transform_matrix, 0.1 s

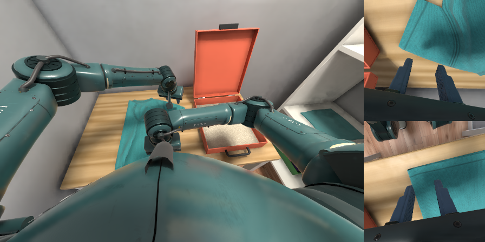R 289 28 77, 0 0 -100, 0 100 0, 34. L 584 -29 79, 36 -13 -93, 34 94 0, 40. Base. Camera 103 -9 533, 60 -8 -80, -13 -99 0
right matrix: -1.000 -0.001 -0.002 0.289 -0.001 1.000 0.000 0.028 0.002 0.000 -1.000 0.077; gripper: 0.034
left matrix: -0.871 0.338 0.356 0.584 0.314 0.941 -0.126 -0.029 -0.378 0.002 -0.926 0.079; gripper: 0.040
base: 0.000 0.000 0.000

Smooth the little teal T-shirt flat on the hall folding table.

right matrix: -1.000 -0.001 -0.002 0.288 -0.001 1.000 0.000 0.027 0.002 0.000 -1.000 0.070
left matrix: -0.871 0.339 0.356 0.585 0.314 0.941 -0.127 -0.034 -0.378 0.002 -0.926 0.072
